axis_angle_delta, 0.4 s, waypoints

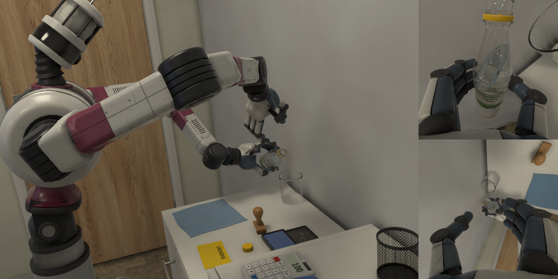R 687 -41 313, 38 45 -81, -90 -4 -44, 58, tips 0 -38 145, 23 37 147, 0 37 147, -23 37 146. L 783 201 124, 96 13 -26, -17 -48 -86, 51, tips 0 40 145, 23 -28 145, 0 -29 146, -23 -29 146. Camera 218 -1171 668, 23 93 -29, 95 -27 -12

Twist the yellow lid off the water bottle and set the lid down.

right position: 0.0 0.0 0.0; gripper: 5.8; thumb: 0.0 -0.1 0.0; index: 0.0 0.0 0.0; middle: 0.0 0.0 0.0; ring: 0.0 0.1 0.0
left position: 0.1 0.1 -1.8; rotation: 0.96 0.26 -0.06 14.9; gripper: 3.6; thumb: 0.0 -3.1 -0.7; index: 0.0 1.4 -0.3; middle: 0.0 1.4 -0.3; ring: 0.0 1.6 -0.4
